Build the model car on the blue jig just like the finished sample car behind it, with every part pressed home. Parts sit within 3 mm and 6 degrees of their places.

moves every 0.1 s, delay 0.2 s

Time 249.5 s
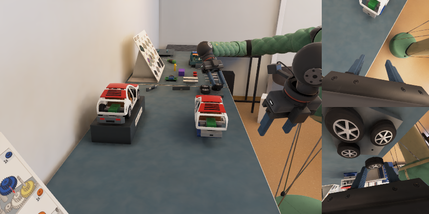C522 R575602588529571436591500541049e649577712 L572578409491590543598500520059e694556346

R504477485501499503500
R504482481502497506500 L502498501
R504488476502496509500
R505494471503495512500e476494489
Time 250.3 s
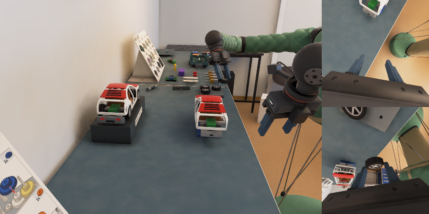C522 R578590569519580443585516550049e635571706 L572578409491590543598500520059e694557346

R505496463505493516500
R506496463506493515500
R506496464507492515500e462483469
R506496464508492514500
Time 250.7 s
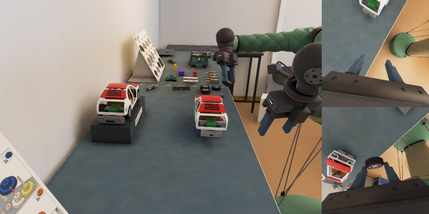C522 R580589553505587451574530561049e621567697 L572578409491590543598500520059e693557346

R506496463508492514500
R506496464508492514500
R505496464508492514500
R503498463508493514500
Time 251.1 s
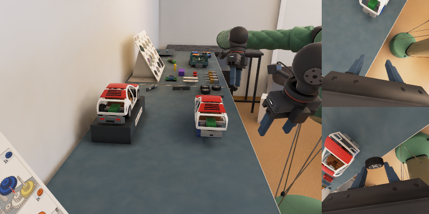C522 R582588537491592461559536573049e604560683 L572578408491590543598500520059e694557346

R501500464509493514500
R500503464510493514500
R498506464510494514500
R495508464510495514500
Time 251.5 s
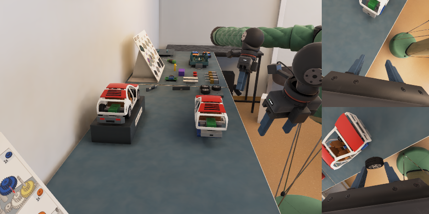C522 R582588521476593472542536583049e589551664 L572578409491590543598500520059e694557346

R494509464510495514500
R494509464511495513500
R495509464512495513500
R495510464512495513500
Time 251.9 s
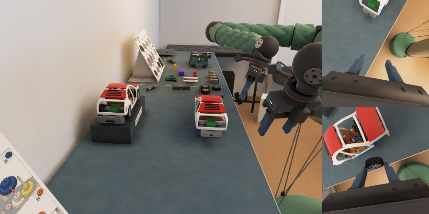C522 R580592505459590483528530591049e578542640 L572578408491590543598500520059e694557346

R494510465512496512500
R494509466512496512500
R495508466512496512500
R495507469511496511500
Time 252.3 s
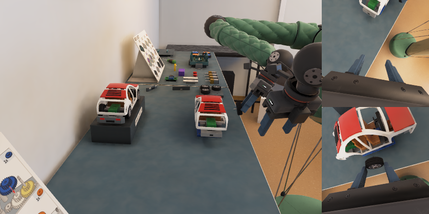C522 R576597489444583496518516597049e571532613 L572578408491590543598500520059e693557346

R496506473509497509500
R495505481507498506500
R493505486504499504500
R491505491502499503500
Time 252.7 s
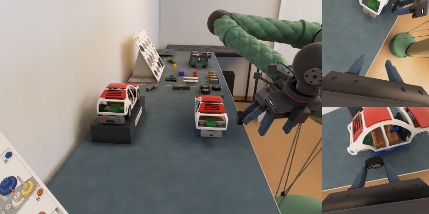C522 R574601475432573505511503599049e571525588 L572578408491590543598500520059e693557346

R489506493
R488506495
R488506496
R490503498
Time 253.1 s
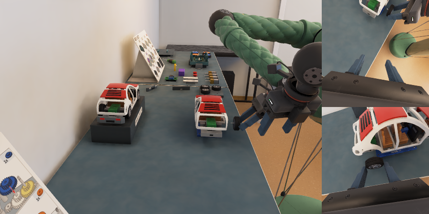C522 R569604471430571507510500599049e571524581 L572578409491590543598500520059e693557346

R492501499
R493499501
R494498501
R496498501
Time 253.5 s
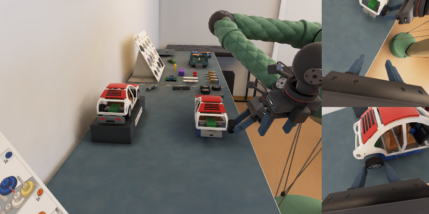C522 R564606470430571507510500599049e571525581 L572578409491590543598500520059e693557346

hold
hold
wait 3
R501498501501500501500
R500498501
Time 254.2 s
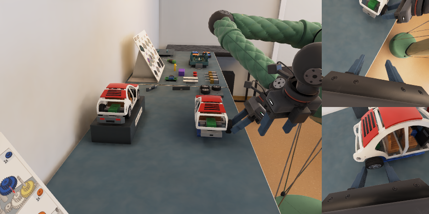C522 R563606470430571507510500599049e571525582 L572578409491590543598500520059e693557346

R499498501
R499499501
R499499501
R499498501
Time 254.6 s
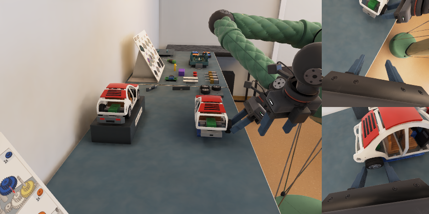C522 R562606471429570507510499599049e571525582 L572578409491590543598500520059e693557346

R499498501
R499499501
R498499501
hold
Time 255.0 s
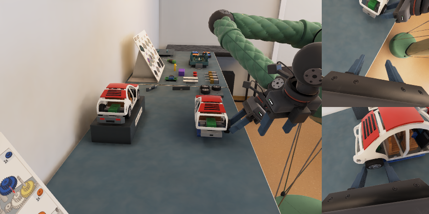C522 R561606471429570507510499599049e571525582 L572578409491590543598500520059e693557346

R500498501
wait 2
R501499500500500500514
R501499500500500500506e499507498
hold
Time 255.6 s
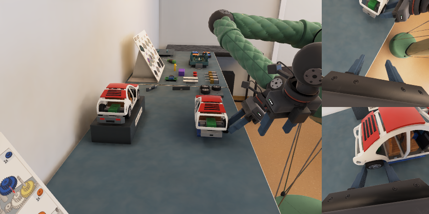C522 R560606471429570507510500599049e571524582 L572578409491590543598500520059e693557346

R501498501
hold
hold
hold
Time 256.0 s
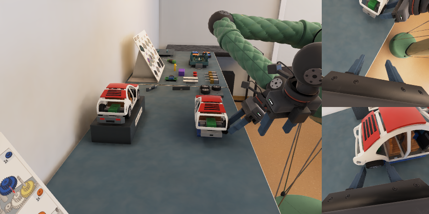C522 R560606471429570507510499599055e571526583 L572578409491590543598500520059e693557346

R504499500
R506499500
R508500500
R508501500499500501487
R506501500
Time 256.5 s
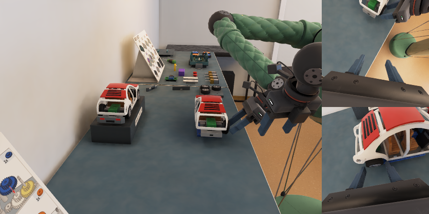C522 R562606471429570507510499599055e571526582 L572578409491590543598500520059e693557346

R503501500500500500500
hold
hold
R502499501500500500488
